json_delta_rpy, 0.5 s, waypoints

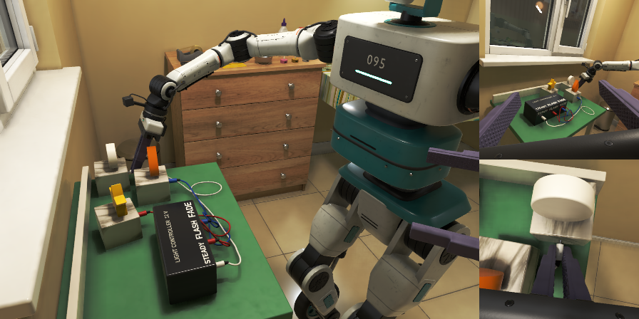R 579 -444 789, 43 3 -90, -15 -98 -10, 11. L 335 292 1081, 53 -85 -7, -79 -51 34, 128. Base. Camera 769 523 1366, -43 -75 -50, -87 49 2

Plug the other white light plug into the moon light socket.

{"right": {"position": {"x": 12.4, "y": -2.3, "z": 0.0}, "rotation": {"roll": -0.2, "pitch": -0.2, "yaw": 0.2}, "grip": 0.00}, "left": {"position": {"x": 0.3, "y": -0.3, "z": 0.0}}, "base": {"forward": -0.5, "left": 0.1, "turn_left": 0.0}}
